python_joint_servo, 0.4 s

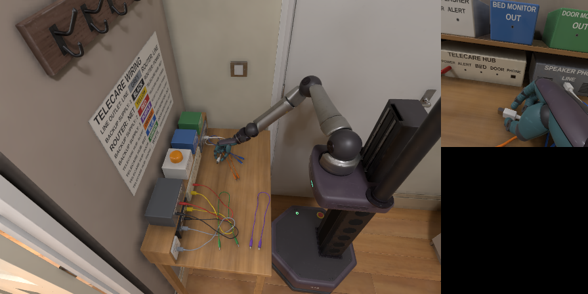R joints 75 85 50 93 74 10 -125, 583 -170 818, 30 50 -81, 95 -18 24, 9, tips 16 31 124, 15 65 125, 7 44 73, -10 40 66, -21 39 59. Torso joints 730. Base. Camera 394 685 1845, 14 -67 -73, -99 -13 -6
arm.servo_j([1.302, 1.482, 0.875, 1.629, 1.299, 0.179, -2.183])
arm.gripper.move(0.009)
arm.move_thumb(0.016, 0.031, 0.124)
arm.move_index(0.015, 0.065, 0.125)
arm.move_middle(0.007, 0.044, 0.073)
arm.move_ring(-0.010, 0.040, 0.066)
arm.move_little(-0.021, 0.039, 0.059)
torso.move(0.730)
base.move(0.000, 0.000, 0.000)

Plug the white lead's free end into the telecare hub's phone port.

arm.servo_j([1.293, 1.483, 0.878, 1.621, 1.311, 0.159, -2.173])
arm.gripper.move(0.001)
arm.move_thumb(0.015, 0.035, 0.124)
arm.move_index(0.016, 0.058, 0.125)
arm.move_middle(0.007, 0.043, 0.074)
